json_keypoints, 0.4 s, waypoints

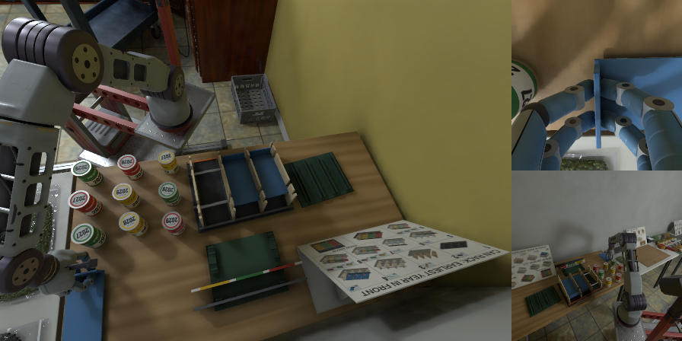R 421 -626 830, 0 1 -100, 56 -83 -1, 0, tips 18 -6 146, 18 8 146, -18 8 146, -18 -6 146. Base. Camera 791 -529 1561, -6 47 -88, 93 34 12
{"arm": {"points": [421.2, -627.2, 950.0, 415.6, -618.2, 830.1, 426.8, -634.8, 830.0], "thumb": [18.4, -6.2, 145.8], "index": [18.4, 8.2, 145.7], "middle": [-18.4, 8.2, 145.7], "ring": [-18.4, -6.2, 146.0]}, "base": [0.0, 0.0, 0.000]}

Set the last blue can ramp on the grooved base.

{"arm": {"points": [419.6, -627.3, 988.8, 413.8, -618.1, 868.9, 425.2, -635.2, 868.8], "thumb": [18.4, 18.8, 130.4], "index": [18.4, -27.3, 121.2], "middle": [-18.4, -27.3, 121.3], "ring": [-18.4, 29.9, 120.5]}}
